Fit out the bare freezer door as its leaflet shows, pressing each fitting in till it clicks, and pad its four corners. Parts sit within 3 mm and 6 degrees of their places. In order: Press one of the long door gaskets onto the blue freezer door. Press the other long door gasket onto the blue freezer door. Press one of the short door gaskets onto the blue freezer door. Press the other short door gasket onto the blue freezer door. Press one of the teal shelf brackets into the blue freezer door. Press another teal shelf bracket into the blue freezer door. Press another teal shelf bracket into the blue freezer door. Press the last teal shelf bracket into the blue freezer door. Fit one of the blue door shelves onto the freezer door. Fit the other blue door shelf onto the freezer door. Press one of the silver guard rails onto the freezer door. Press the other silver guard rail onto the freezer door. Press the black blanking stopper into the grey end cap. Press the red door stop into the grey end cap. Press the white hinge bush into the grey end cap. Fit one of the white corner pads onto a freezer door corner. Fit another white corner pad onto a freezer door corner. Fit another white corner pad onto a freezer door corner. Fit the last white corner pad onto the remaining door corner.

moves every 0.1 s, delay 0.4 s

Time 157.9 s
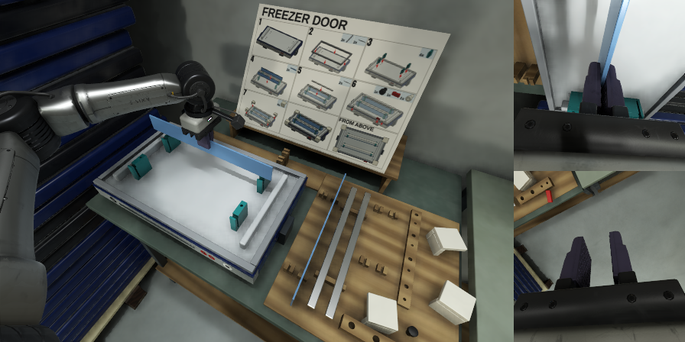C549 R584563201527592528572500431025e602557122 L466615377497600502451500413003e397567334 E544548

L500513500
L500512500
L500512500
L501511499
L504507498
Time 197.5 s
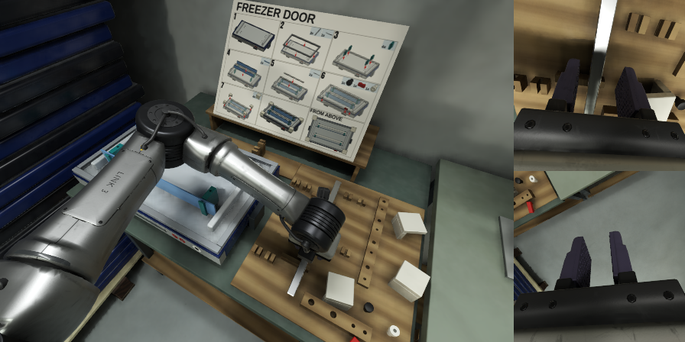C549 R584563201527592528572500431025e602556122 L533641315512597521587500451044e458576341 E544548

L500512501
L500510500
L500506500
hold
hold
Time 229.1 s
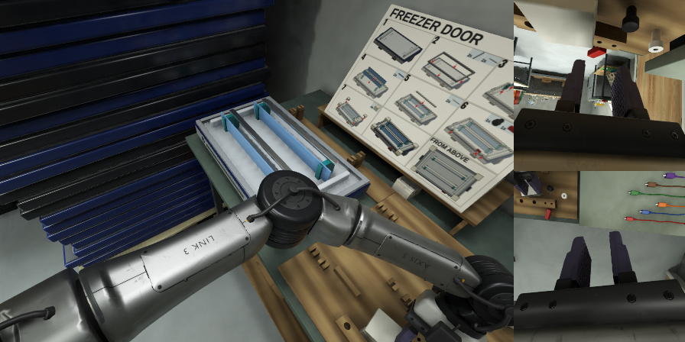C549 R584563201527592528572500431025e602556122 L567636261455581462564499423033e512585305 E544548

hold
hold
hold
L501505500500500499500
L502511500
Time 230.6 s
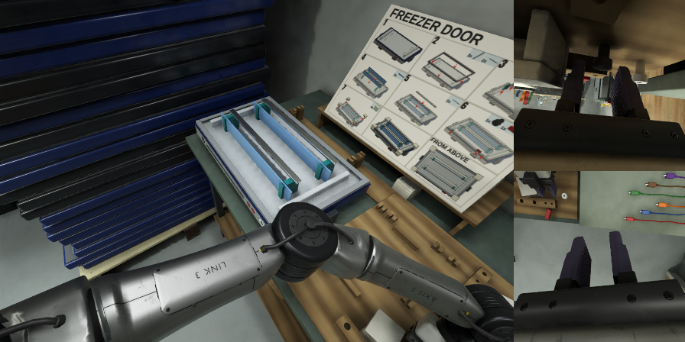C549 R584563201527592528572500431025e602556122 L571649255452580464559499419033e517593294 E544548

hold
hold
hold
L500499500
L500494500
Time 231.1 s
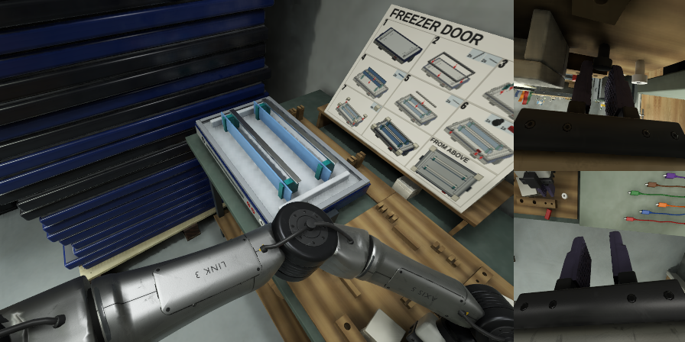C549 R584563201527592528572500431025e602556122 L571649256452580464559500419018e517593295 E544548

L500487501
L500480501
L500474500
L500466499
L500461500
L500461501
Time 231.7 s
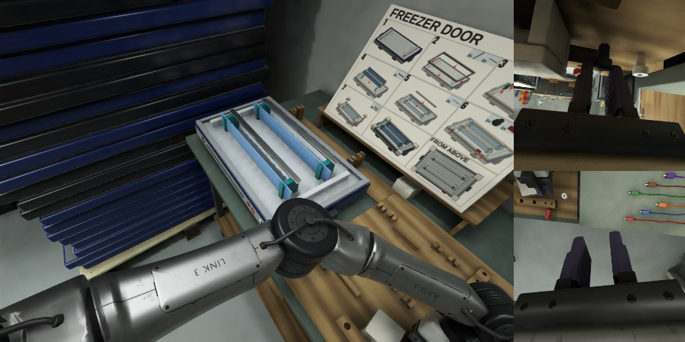C549 R584563201527592528572500431025e602556122 L571645256452580465559500419017e517592295 E544548

L500466501
L500479500
hold
hold
hold
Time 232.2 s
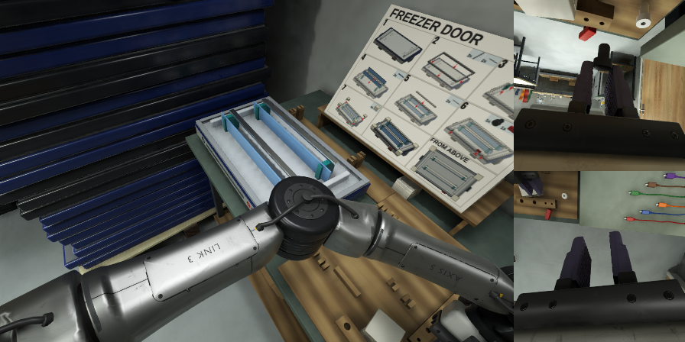C549 R584563201527592528572500431025e602556122 L571626256452580465559500419017e516582299 E544548

B501504504
B504515517
B508530534
L497500506 B512543549
B516550557
B519551559
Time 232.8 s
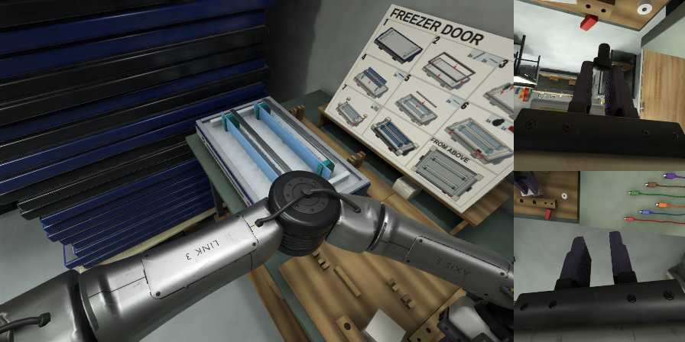C549 R584563201527592528572500431025e602556122 L571623256452580464559499419017e516580300 E544548

B519544552
B516533541
B509518524
hold
hold
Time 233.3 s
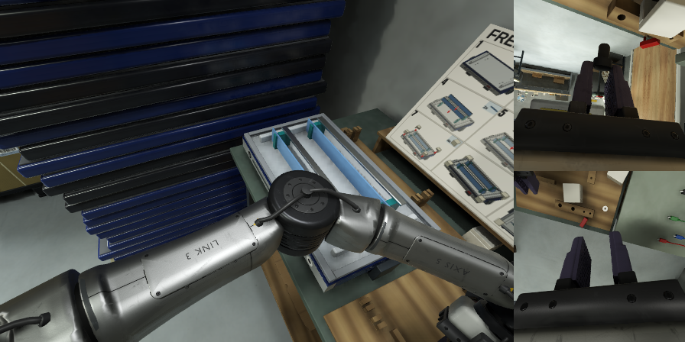C549 R584563201527592528572501431025e602556121 L571623256452580464559500419017e516580299 E544548

hold
hold
hold
hold
hold
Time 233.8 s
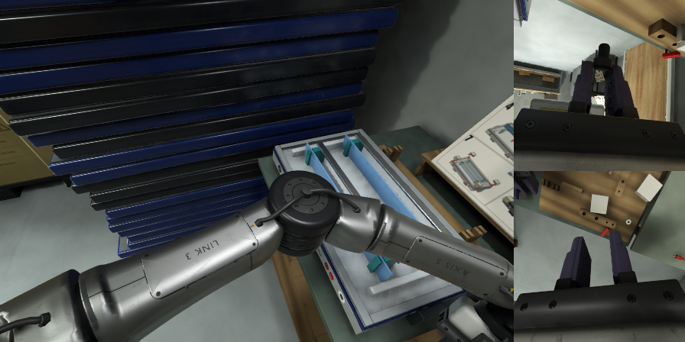C549 R584563201527592528572500431025e602556122 L571623256452580464559499419017e516580299 E544548

L494498511502501497500
L487495525505502493500
L481494537507502490500
L479494542508503488500
L478493545509503487500
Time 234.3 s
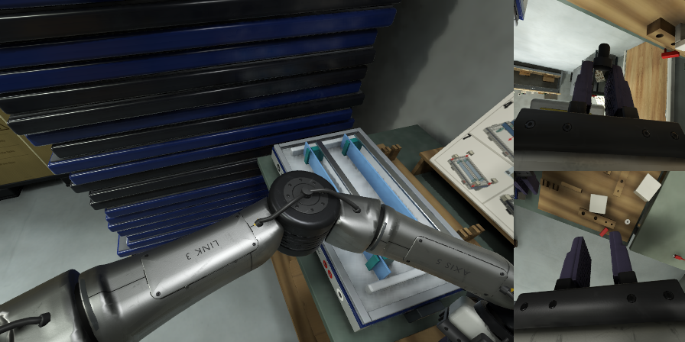C549 R584563201527592528572500431025e602556122 L571623256452580464559499419017e516580299 E544548

L476492546509504487500
L476494547509504487500
L476496547509503486500e456486531
L476497547508504486500
L476498548508504486500
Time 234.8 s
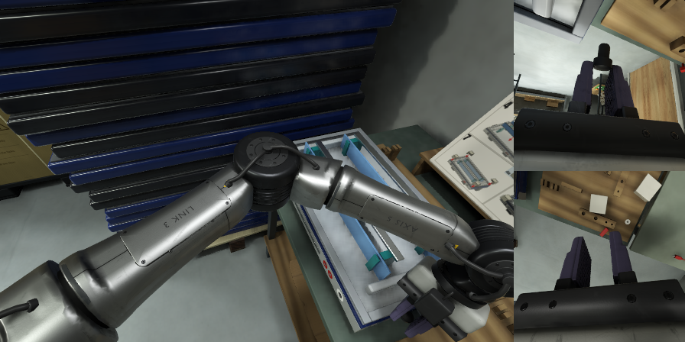C549 R584563201527592528572500431025e602556122 L561620274467592478555499417017e502573317 E544548

L476500548509504485500
L475500548509503485500
L475500547508503485500
L476500548507504485500
L476500548507504485500
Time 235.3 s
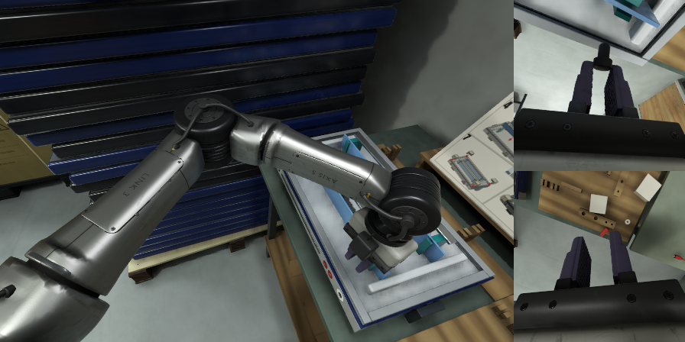C549 R584563201527592528572500431025e602556122 L549618300492599494549499413017e477567334 E544548

L476499547508503485500e444503505
L476499547508503484500
L476500546507504484500
L476505546507504484500
L476511545507504484500
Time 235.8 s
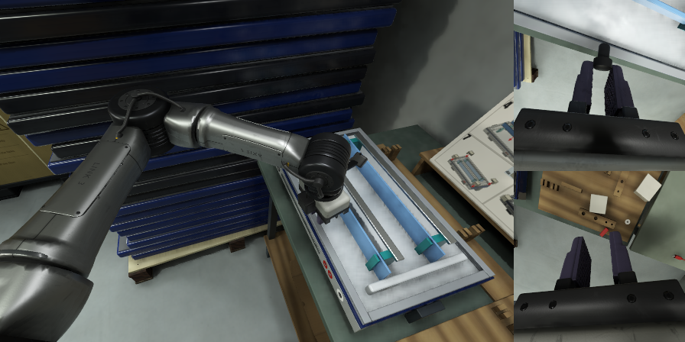C549 R584563201527592528572500431025e602556121 L535617326520598508542499409017e447569342 E544548

L477518543506503485500
L478523541505503486500e464513490
L480528539504503487500e472509491
L482530535504502488500
L487524524503501492500
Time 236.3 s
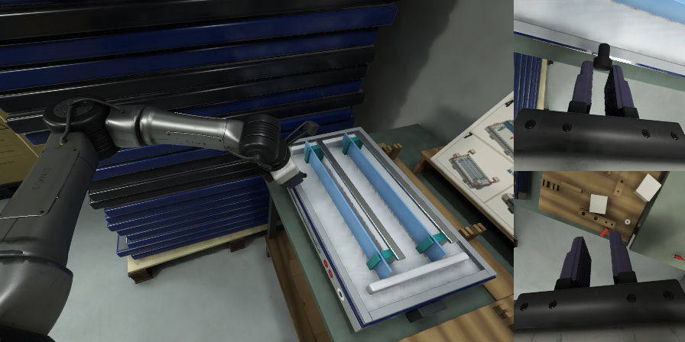C549 R584562201527592528572500431025e602556122 L523618351549585518536500407017e418574341 E544548

L492514513502501495500
L496509508501501496500
L497509508501500497500
L497508508501500497500
L497509506501501497500e502488502
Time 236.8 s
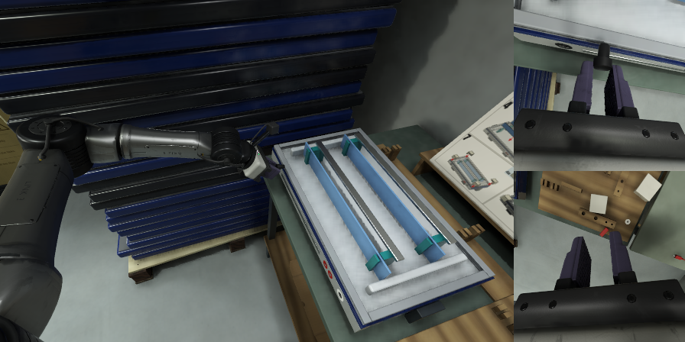C549 R584563201527592528572500431025e602556122 L513633369567571522531500405017e405581337 E544548

L499510504500502497500e510473506
Re500500499 L505508500499502497500e520467508
Re500499500 L503507501499501498500e524463507
Re499500500 L494503508501500498500e523459505
L488501513503498498500e514471502
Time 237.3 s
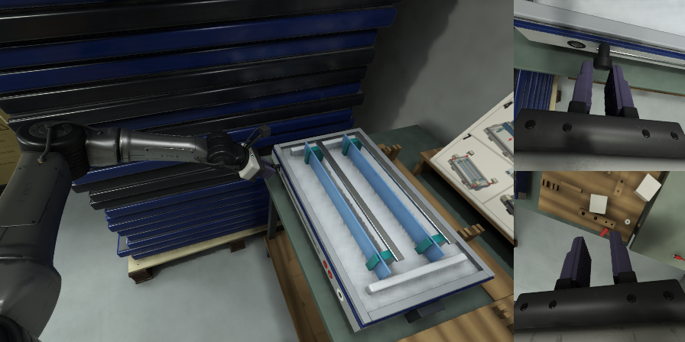C549 R584563201527592528572500431025e602556122 L510638373572566522530500404017e405580337 E544548

L491503511e506488500
Re499500500 L495506506501500499500e504499501
L500507505500501498500e504502501
L502509509e511504503
L502509510e512503503
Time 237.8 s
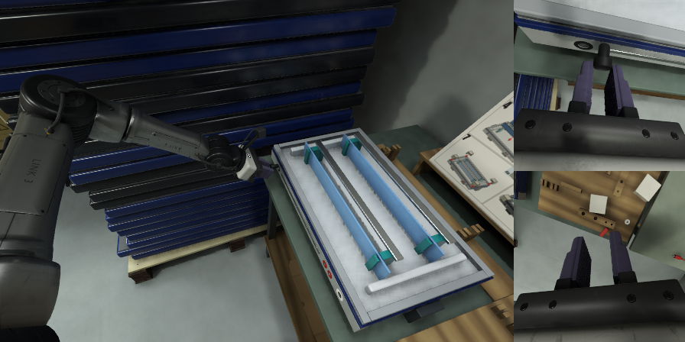C549 R584563201527592528572500431025e602556122 L509640377575562522529500404017e415562340 E544548

Le506504502
L501502501
hold
hold
L502504501500501499500
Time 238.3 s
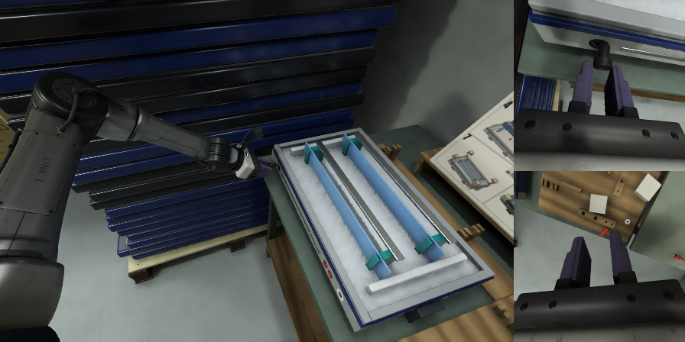C549 R584563201527592528572500431025e602556122 L509643380577560522528499404017e419563341 E544548

L503509502
L504511502
L504510503e501513501
L504506502e500512501
L503502501e500504500
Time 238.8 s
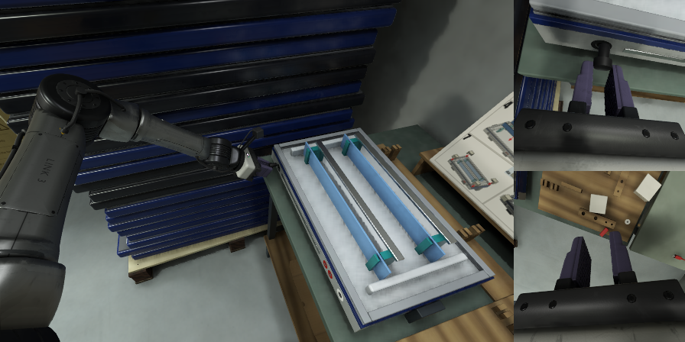C549 R584563201527592528572500431025e602556122 L509645381577560522528499404017e420564341 E544548

L504500501
L505500502
L505498502501500500500
hold
L502498501
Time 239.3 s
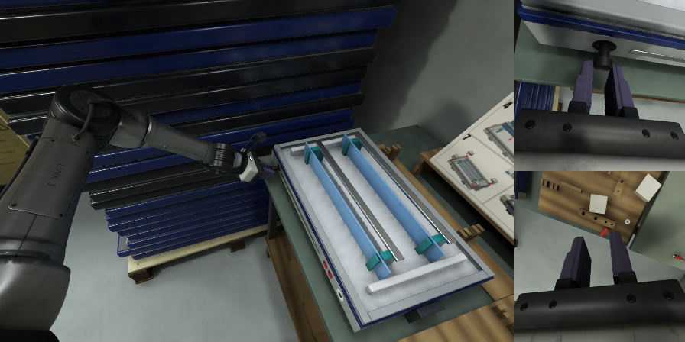C549 R584563201527592528572500431025e602556122 L512649382577560522527499404017e422569342 E544548

L502499502
L502500502
L502500501
L501500500
L501499499
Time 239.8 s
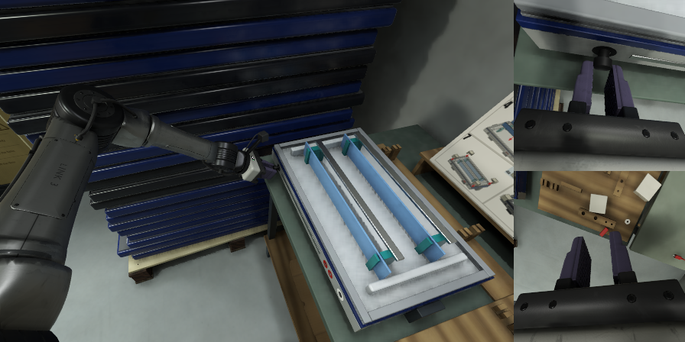C549 R584563201527592528572500431025e602556122 L513649383577560522528500404017e423569342 E544548

L501499500
L502499501
hold
hold
hold
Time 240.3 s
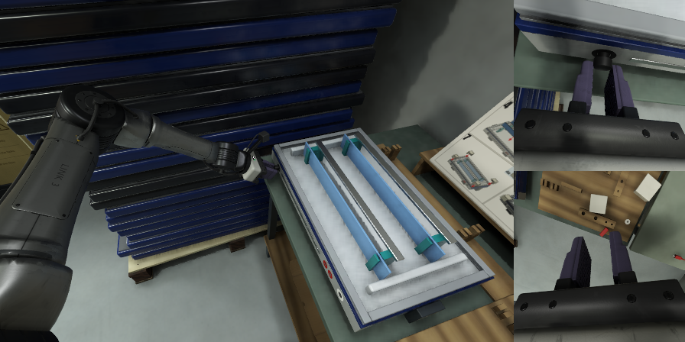C549 R584563201527592528572500431025e602556122 L514649383577560522528500404017e423569342 E544548

L503499502
L506499502
L507499502
L506499502
L507499503
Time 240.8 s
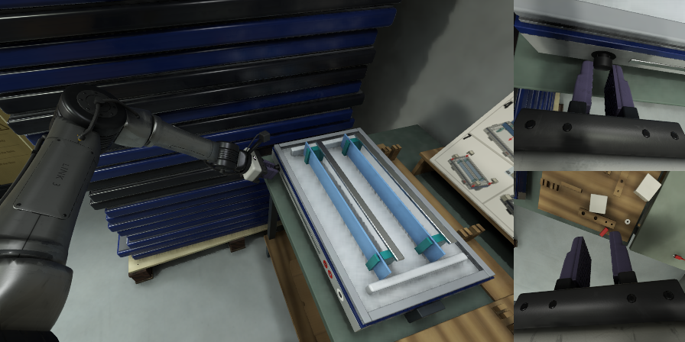C549 R584563201527592528572500431025e602556122 L514649383577560522528500404017e424569342 E544548

L509500504
hold
hold
hold
L506498503
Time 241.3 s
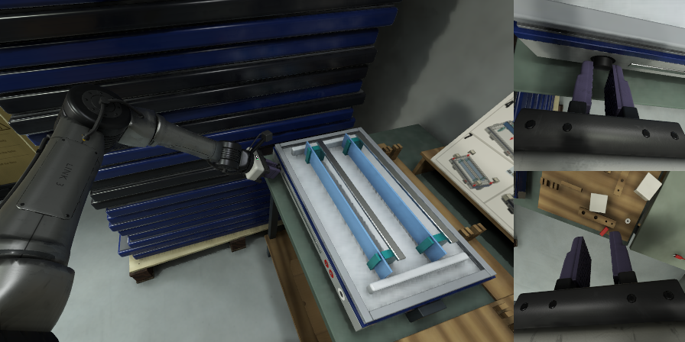C549 R584563201527592528572500431025e603556122 L516649384577560522527500404017e426569342 E544548

L503496502
L500494501
L497492500500500499500
L494490499
L491488498
L489490498
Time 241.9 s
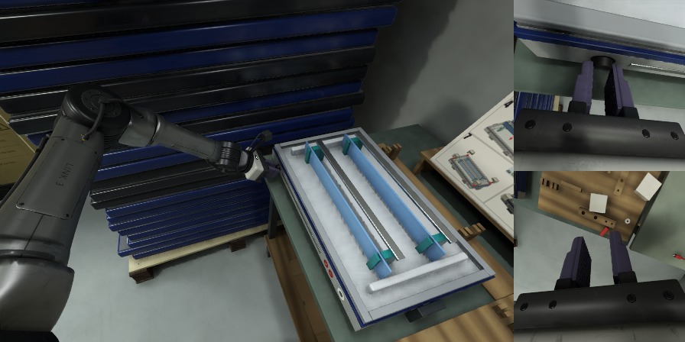C549 R584563201527592528572500431025e602556122 L515649383577560522528500404017e426568342 E544548

L487490497
L489496497
L494496497
L497498499
L499500500
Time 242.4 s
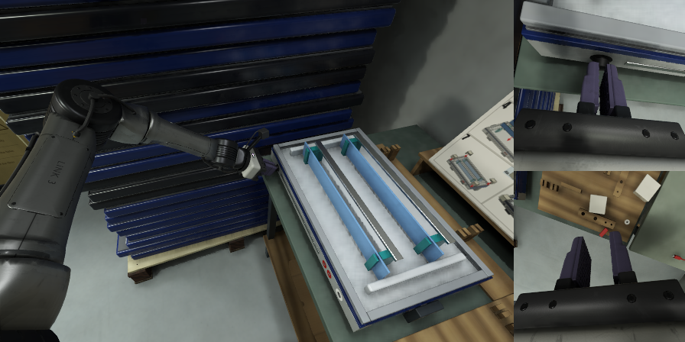C549 R584563201527592528572500431025e602556122 L513645383577560522528500404002e422566341 E544548

hold
hold
hold
hold
L500500500500500500531
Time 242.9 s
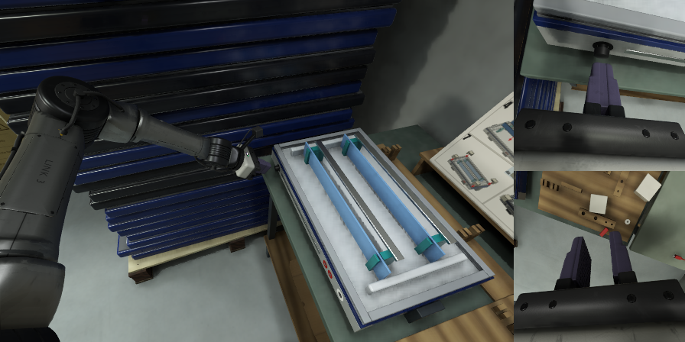C549 R584563201527592528572500431025e602556122 L509644382577560522528500404000e419564341 E544548

hold
hold
hold
hold
hold
hold
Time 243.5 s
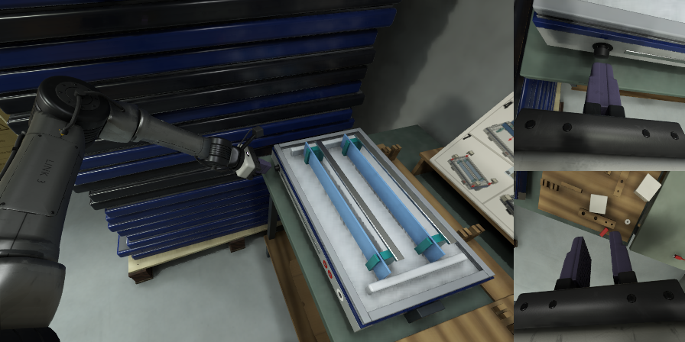C549 R584563201527592528572500431025e602556122 L509644382577560522528500404000e419564341 E544548

hold
L500501500
L502505501
L504510501
L506513501500500499500
L506511502
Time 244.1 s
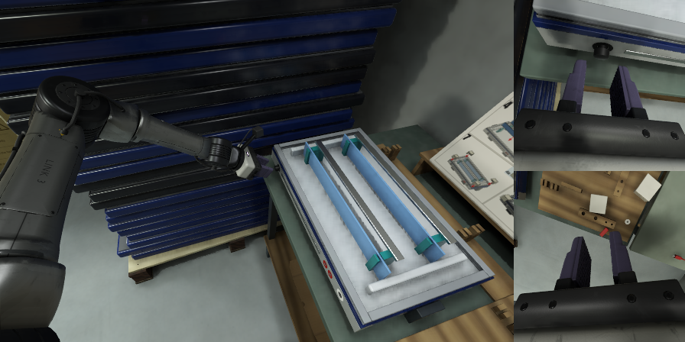C549 R584563201527592528572500431025e602556122 L509644382577560522528500404031e419564341 E544548

L506507502
L507502502
L507500502
L506499502
L504500501
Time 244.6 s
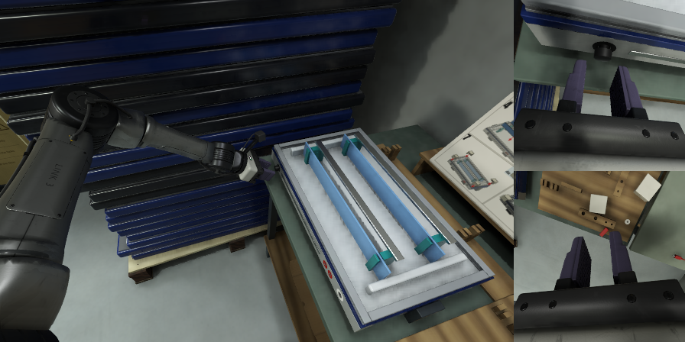C549 R584563201527592528572500431025e602556122 L512649382578559522527499404031e421569341 E544548

hold
hold
L499500501500500500469
hold
hold
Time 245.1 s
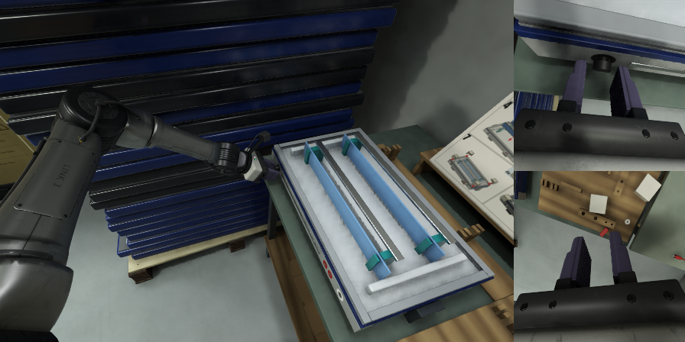C549 R584563201527592528572500431025e602556122 L515649383578559522527499404031e424570342 E544548

hold
hold
hold
hold
hold
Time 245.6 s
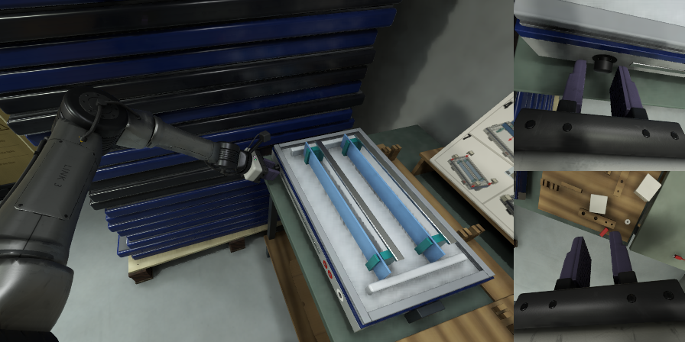C549 R584563201527592528572500431025e602556122 L515649384578559522527499404027e424570342 E544548

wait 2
L501500500
L503500501
L504500501
L504500501
L505501501
L506501502
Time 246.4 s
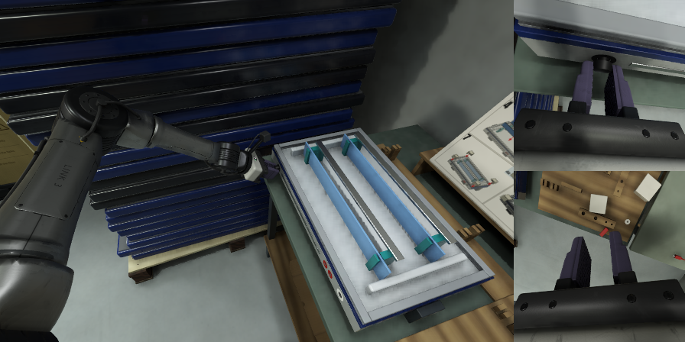C549 R584563201527592528572500431025e602556122 L515649383578559522527499404017e424570342 E544548

hold
L505502502
L505502502
hold
hold
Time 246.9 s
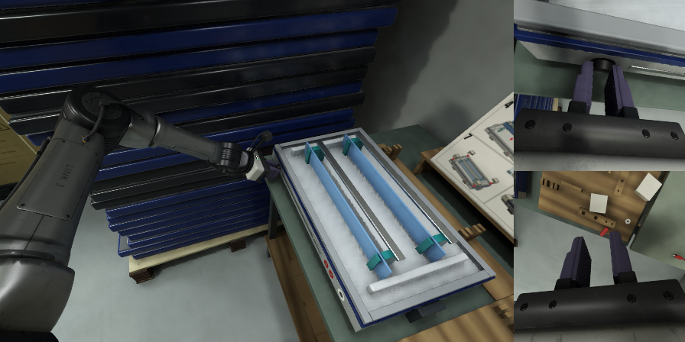C549 R584563201527592528572500431025e602556122 L516649384578559522527499404018e426570342 E544548

L502501501
L500500500
hold
L500500499
hold
hold
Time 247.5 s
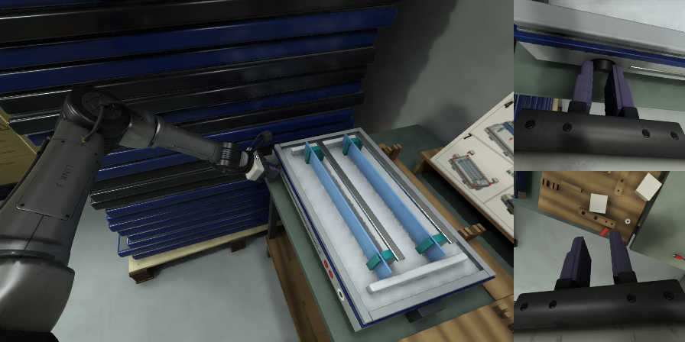C549 R584563201527592528572500431025e602556122 L516649384578559522527499404017e425570342 E544548

L500500500500500499515
L500500500500500499510
hold
hold
hold
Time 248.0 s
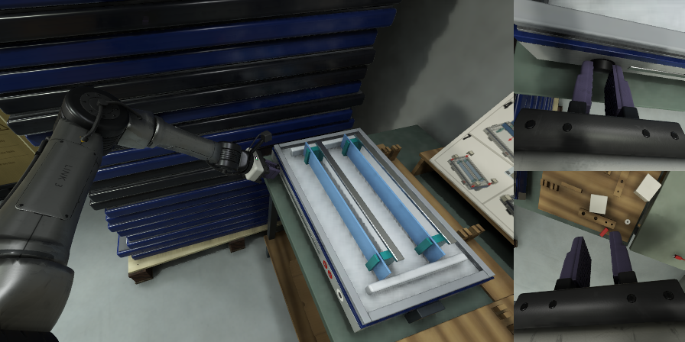C549 R584563201527592528572500431025e602556122 L516649383578559522528499404017e425570342 E544548

hold
hold
hold
hold
hold
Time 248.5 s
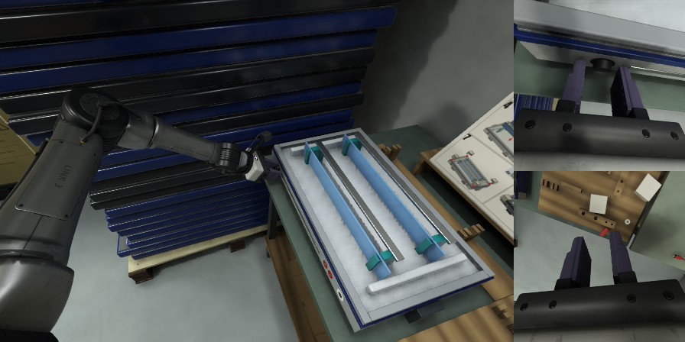C549 R584563201527592528572500431025e602556122 L516649383578558522528499404032e424571342 E544548

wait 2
L492497498
L486492496
L487484497
L494478498
L500473499
L501473500
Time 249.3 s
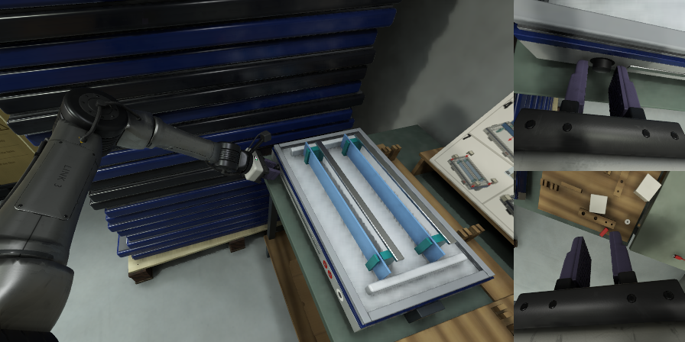C549 R584563201527592528572500431025e602556122 L515648383578558522528499404027e423570342 E544548

L500483500
L500494500
hold
hold
B500499500
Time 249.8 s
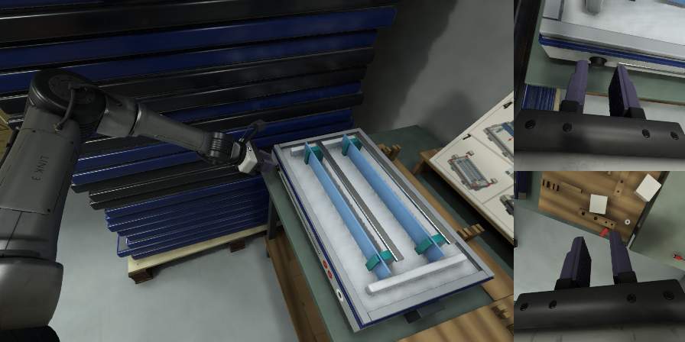C549 R584563201527592528572500431025e602556122 L511637382578558522528499404027e418560340 E544548

B497494501
B492486504
B486476507
L500502496500500500500 B480467509
B475458511
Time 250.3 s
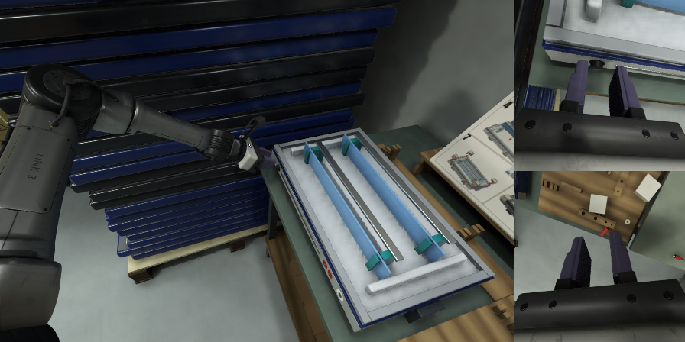C549 R584563201527592528572500431025e602556122 L511635382578558522528499404027e418559340 E544548

B471452513
B468448515
B466445516
B464444516
B464445515
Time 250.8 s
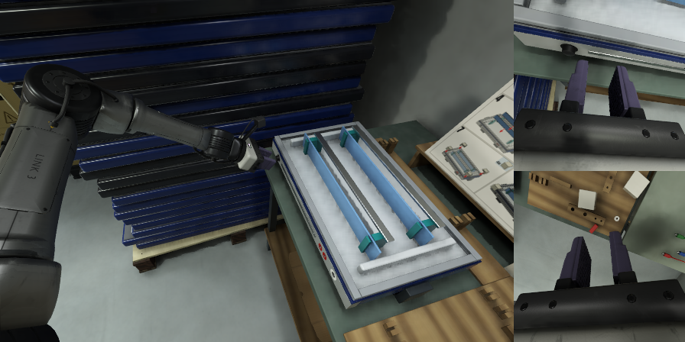C549 R584563201527592528572500431025e603556119 L511635382578558522528500404027e418559337 E544548

B465448515
L501500501 B467453514
B470459512
B475466510
B482474508
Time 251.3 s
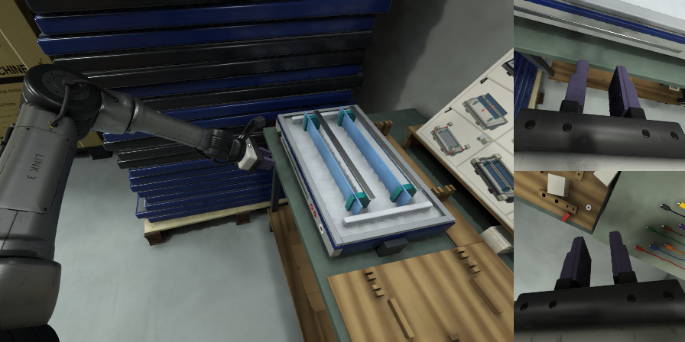C549 R584563201527592528572500431025e602556122 L511635382578558522528499404027e418559340 E544548

B488483505
B494493502
hold
hold
hold
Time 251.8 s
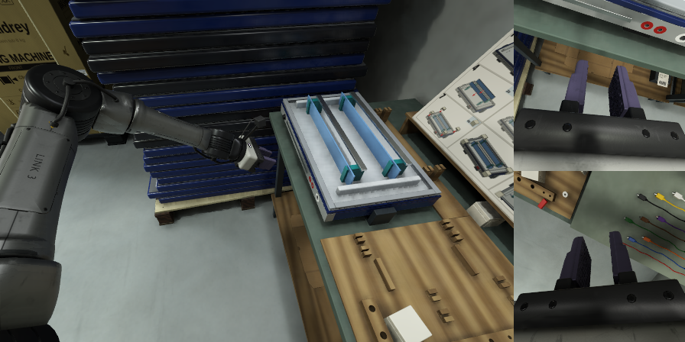C549 R584563201527592528572500431025e603556121 L511636382578558522528499404027e418559339 E544548

hold
hold
hold
hold
hold
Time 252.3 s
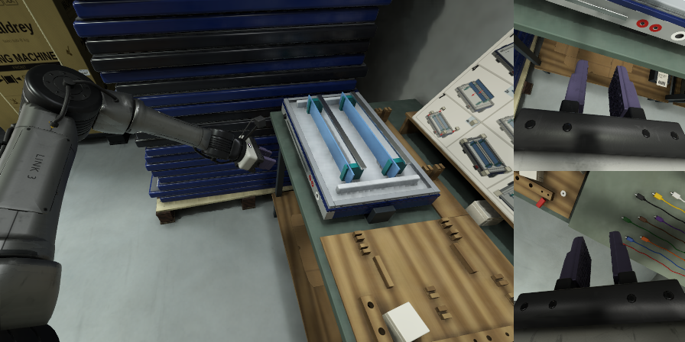C549 R584563201527592528572500431025e602556121 L511635382578558522528500404027e418559340 E544548

hold
L503501493500495501505
L507502486499491503500
L507502480498487504500
L508501477498485504500
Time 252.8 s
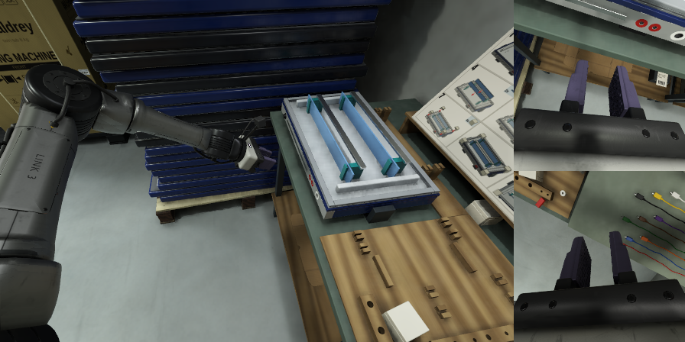C549 R584563201527592528572500431025e602556122 L511635382578558522528500404027e418559340 E544548

L508501476498483504505
L510501474498482504497
L510501473497481504500
L511501473496482504500
L510502473496482504500
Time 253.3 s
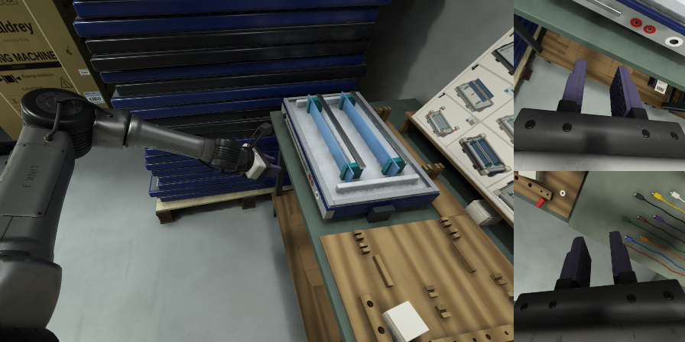C549 R584563201527592528572500431025e602556122 L514636374570563534544499410032e412570339 E544548

L510503472496482505500
L510503471496482504500
L511502471496482503500e536500504
L510501471495482503500e540498502
L510500472495481503500
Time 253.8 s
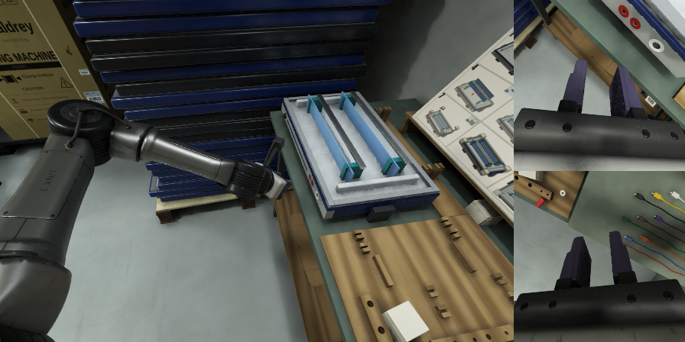C549 R584563201527592528572500431025e602556122 L519636361553569549569499428030e420576341 E544548

L510500471495481503500
L510502470494482503500
L510502470494482502500
L510502470495482501500
L510502470495482501500
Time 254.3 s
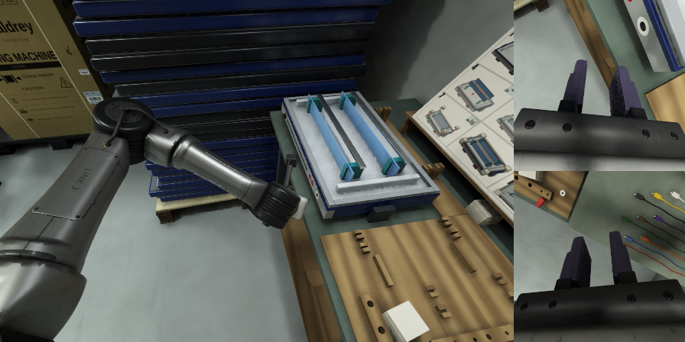C549 R584563201527592528572500431025e602556122 L524637344527577558591499459029e439576343 E544548

L510502471494482501500
L510503470494482500500
L511502469495482499500
L511502469494482499500e530501489
L511501469494482499500e531488489
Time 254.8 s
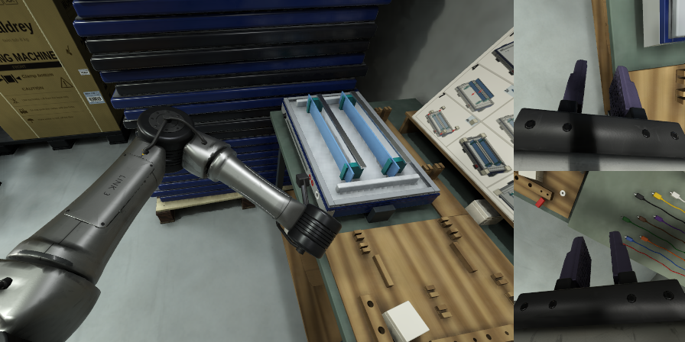C549 R584563201527592528572500431025e602556122 L530638328505583555600499492029e459580340 E544548

L511501470495481499500e531484488
L511502470495481499500e527491488
L511501469495482498500e523500488
L511501469495482497500e520507488
L511502469495482497500e518502489
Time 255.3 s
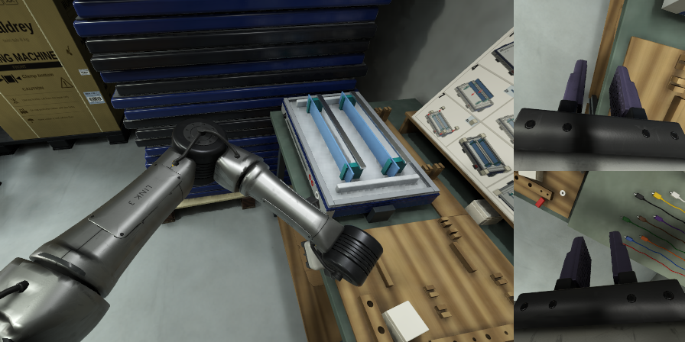C549 R584563201527592528572500431025e602556122 L535639311489589544597499525029e475581335 E544548

L511502469495482496500e518497489
L512501470495482496500e518500488
L512501470495482496500e516508488
L513501469496482496500
L513501468497482496500
